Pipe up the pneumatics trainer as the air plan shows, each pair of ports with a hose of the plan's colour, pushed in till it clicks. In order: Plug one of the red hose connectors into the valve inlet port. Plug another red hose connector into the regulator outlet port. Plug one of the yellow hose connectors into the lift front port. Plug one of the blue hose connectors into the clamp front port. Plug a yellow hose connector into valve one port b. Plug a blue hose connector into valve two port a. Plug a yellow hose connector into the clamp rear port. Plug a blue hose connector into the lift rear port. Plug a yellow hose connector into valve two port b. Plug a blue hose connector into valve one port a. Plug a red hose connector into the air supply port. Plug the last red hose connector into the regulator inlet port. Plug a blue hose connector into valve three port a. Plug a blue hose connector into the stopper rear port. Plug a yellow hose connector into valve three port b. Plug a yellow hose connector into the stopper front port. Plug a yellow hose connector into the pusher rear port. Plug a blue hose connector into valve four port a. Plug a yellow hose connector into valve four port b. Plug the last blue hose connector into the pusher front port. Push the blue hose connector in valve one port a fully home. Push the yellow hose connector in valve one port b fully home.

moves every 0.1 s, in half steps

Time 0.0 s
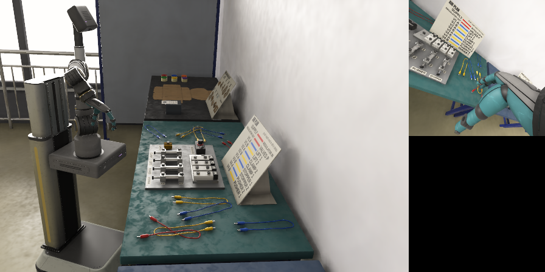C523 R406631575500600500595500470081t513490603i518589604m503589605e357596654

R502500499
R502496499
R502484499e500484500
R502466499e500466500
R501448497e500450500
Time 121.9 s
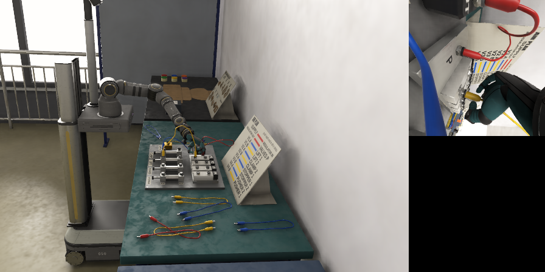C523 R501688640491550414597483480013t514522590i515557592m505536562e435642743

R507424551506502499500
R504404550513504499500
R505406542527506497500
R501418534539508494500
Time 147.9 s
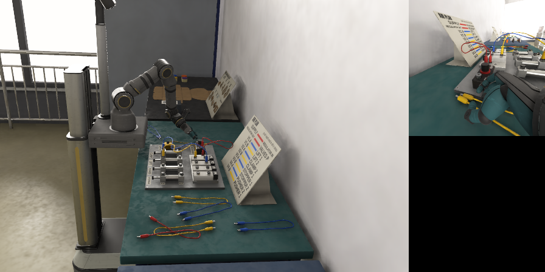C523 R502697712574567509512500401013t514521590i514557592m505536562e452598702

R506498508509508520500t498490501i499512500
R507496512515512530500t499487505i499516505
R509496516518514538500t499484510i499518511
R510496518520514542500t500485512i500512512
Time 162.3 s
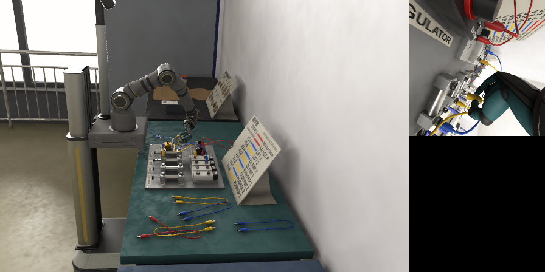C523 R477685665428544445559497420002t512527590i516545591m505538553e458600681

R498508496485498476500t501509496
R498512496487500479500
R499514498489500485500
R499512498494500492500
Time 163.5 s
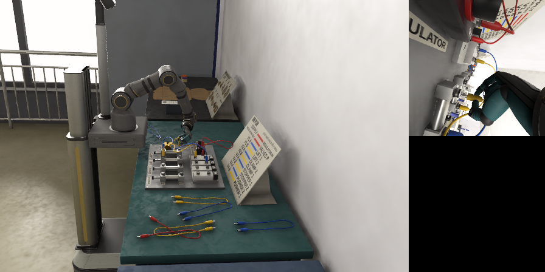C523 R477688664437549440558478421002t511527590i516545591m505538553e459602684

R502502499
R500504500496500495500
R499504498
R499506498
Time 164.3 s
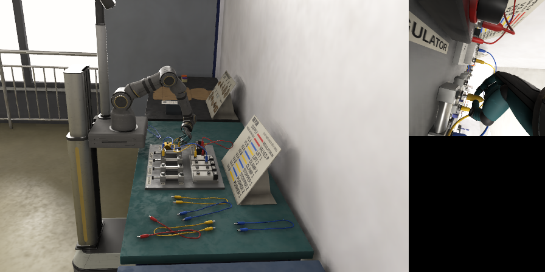C523 R477689664438549439557475422002t511527590i516545591m505538553e460604685

Rt502511495i502489493
Rt502513494i502488492
Rt503515493i503486491
Rt504516492i503485490
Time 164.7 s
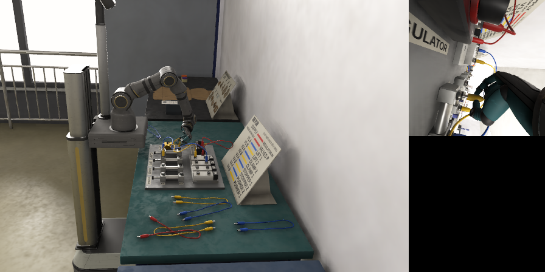C523 R478689664438549439557475422000t510528590i516545591m505538553e460604685

Rt505517491i503483488
Rt505519489i504482486
R498504501
R498508501
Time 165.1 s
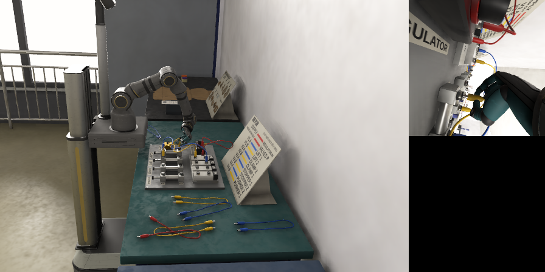C523 R478690664438549439557475422000t509529589i516545591m505538553e460604685

R498512501t506519489
R500516500
R500516500
R500518500
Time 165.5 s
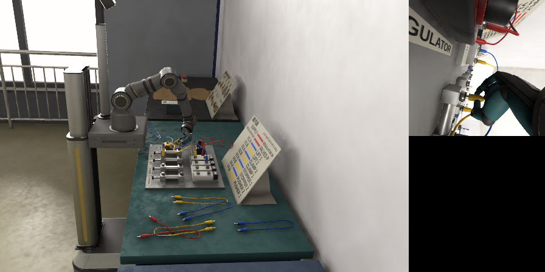C523 R478691664438549439557474422000t508530589i516545591m505538553e461605685

hold
R498514501
Rt508517491
Rt510518491i504482487
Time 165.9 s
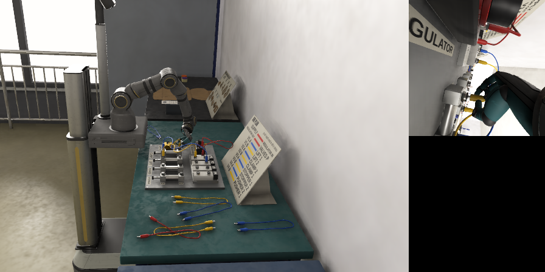C523 R478692664438549439557474422000t506531588i516545591m505538553e461606685

hold
hold
R498510501
R498512501
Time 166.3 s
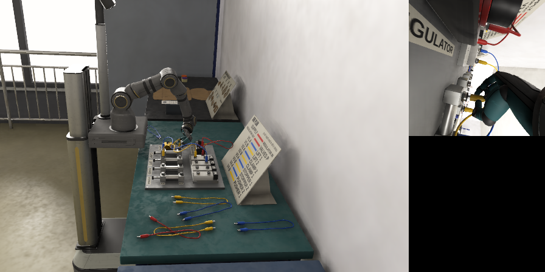C523 R478692664438549439557474422000t507531588i516545591m505538553e461606685

hold
hold
hold
hold
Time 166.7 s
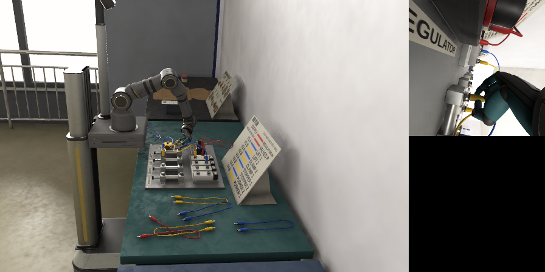C523 R478693664438549439557474422000t507530588i516545591m505538553e461606686

hold
R499502498
R499498498
R499494498
R500492500
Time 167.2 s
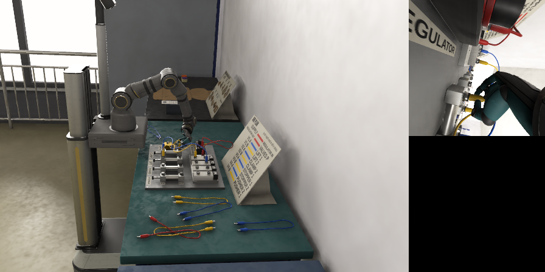C523 R478692664438549439557475422000t508530589i516545591m505538553e461606686

R500492500
Rt508517490i504483488
Rt508518489i504483487
Rt507520488i504482486
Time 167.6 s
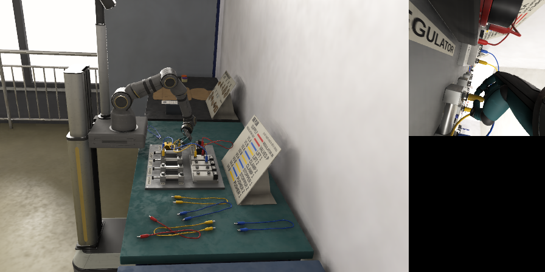C523 R477692664438549439557475422000t509529590i516545591m505538553e461606685

hold
hold
R499500498
hold
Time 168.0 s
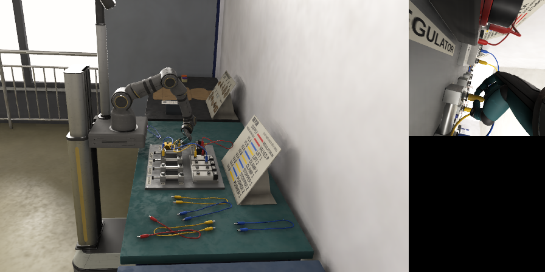C523 R477692664438549439557475422000t509529590i516545591m505538553e461606686

hold
R500498500
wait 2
R499500498
hold
R499498498t505514492i503487491
Rt502504498i501496498
R500496500t500499500i500501500
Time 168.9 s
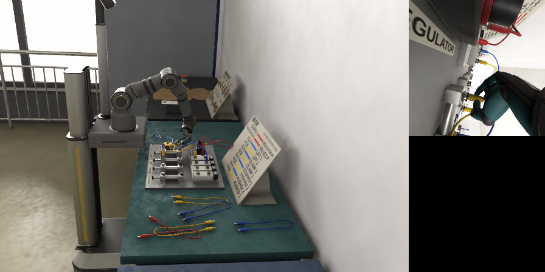C523 R477692664438549439557475422000t508529590i516545592m505538553e461606685

R500496500t500499500
Rt500498500i499502500
Ri499502499
Rt501494500i499508499m500499502
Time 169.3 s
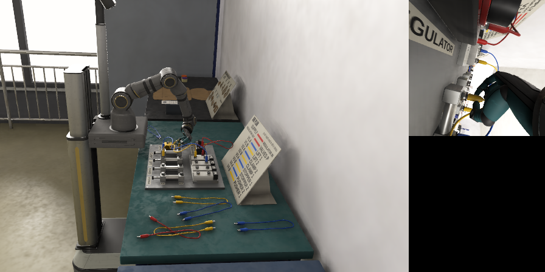C523 R477691664438549439557475422004t508526590i515548592m505538553e461605685

Rt503491500i499512499m500499505
Rt504494501i499509500
Rt504499500i499504500m500500505
Rt503502500m500500505
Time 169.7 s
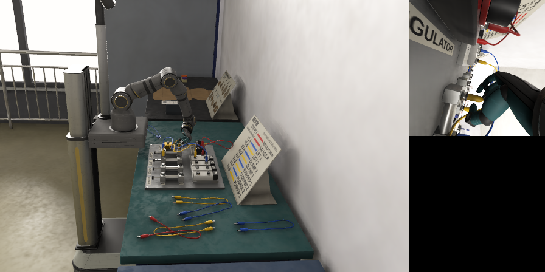C523 R477691664438549439557475422016t512519590i514558591m505537558e461605685

Rt502502500
Rm500500503
hold
hold
R514480513
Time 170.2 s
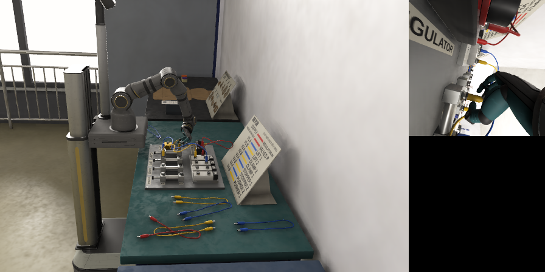C523 R477691664438549439557475422014t514521590i514558591m505537562e461605685

R528458525
R536430534505504496500
R534418533508510492500
R520428526514518483500
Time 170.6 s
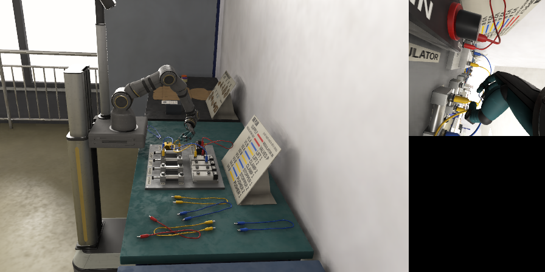C523 R482683668438551440556475421014t514521590i514558591m505537562e459601686

R506450519518526477500
R494470516522532471500
R486482519523534468500
R480490524523536466500
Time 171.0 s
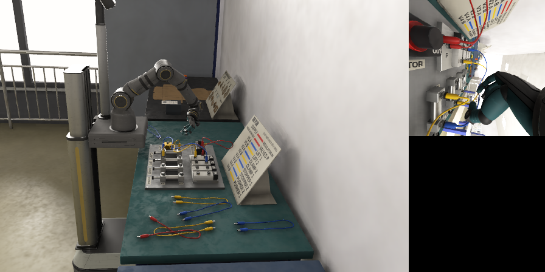C523 R482677672438565456540478411014t514521590i514558591m505537562e454595683

R477492532520536465500
R473496538519536464500
R468496542517534462500
R464500548516534461500
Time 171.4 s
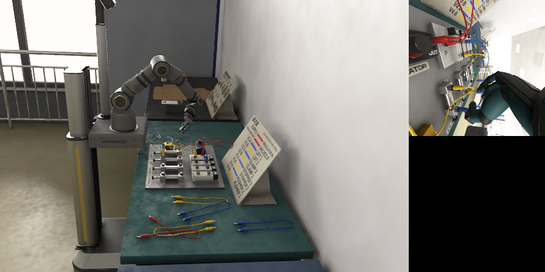C523 R479677677444578472521481404014t514521590i514558591m505537562e450589682

R460502554514534461500
R456504560511534460500
R453506563510534461500
R450508567507536460500
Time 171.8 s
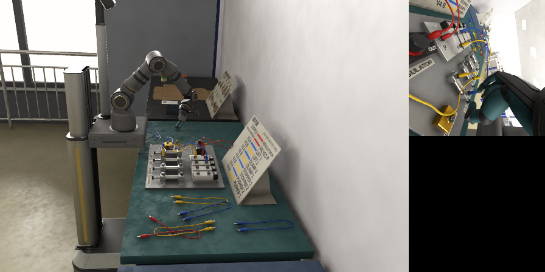C523 R472678687461591488498486401014t514521590i514558591m505537562e444584683

R449510569504534459500
R448512572502534458500
R447514575500534459500
R446516577497534458500
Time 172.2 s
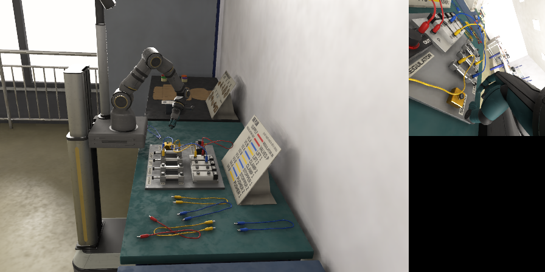C523 R465680699481598495478491403014t514521590i514558591m505537562e440581686

R444518578495534458500
R444520578494534459500
R445520580492534460500
R447522579489532459500
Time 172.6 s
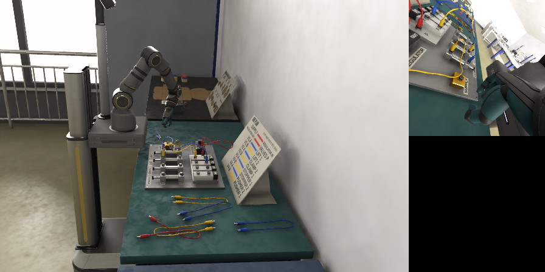C523 R457683711502600493459495409014t514521590i514558591m505537562e438581693

R447522579485532461500
R448524577484532461500
R451526573482534462500
R454526570480534463500
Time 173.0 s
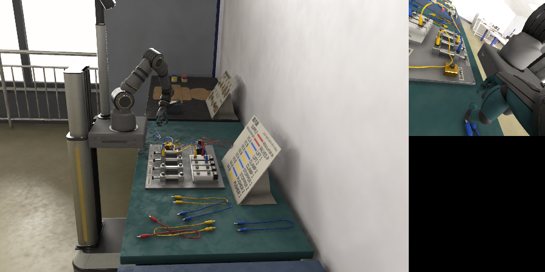C523 R450687723521596483443498418014t514521590i514558591m505537562e439586703

R457528566476534464500
R460528560474532465500
R463528557473532466500e503570579
R467528551471532469500e512580569
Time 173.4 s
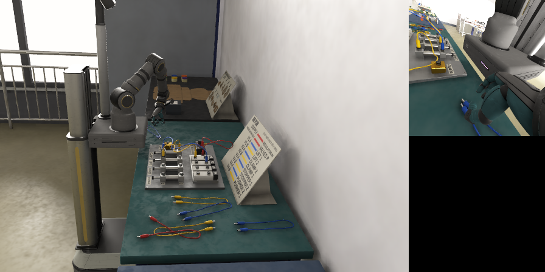C523 R443691733534588466429499429014t514521590i514558591m505537562e440595716

R472528547470532471500e518588558
R479528537469530474500e513586551
R484526529471528478500e506580545
R487524521475522482500e498566540
